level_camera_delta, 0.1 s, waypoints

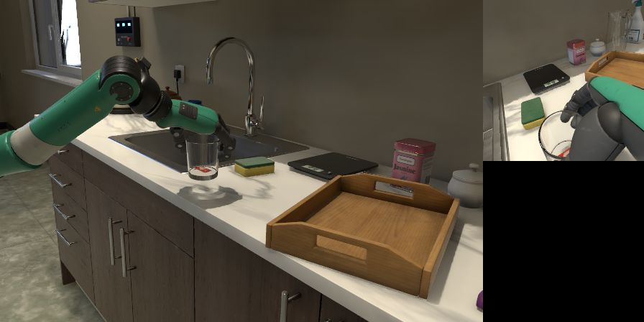R -85 233 923, 4 77 64, 100 0 -6, 67, tips 21 14 153, 29 101 155, 5 102 155. Camera 505, 1 27 96, 100 -2 0

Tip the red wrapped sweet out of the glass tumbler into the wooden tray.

R500454499499500500485t503536494i500478498m501487498
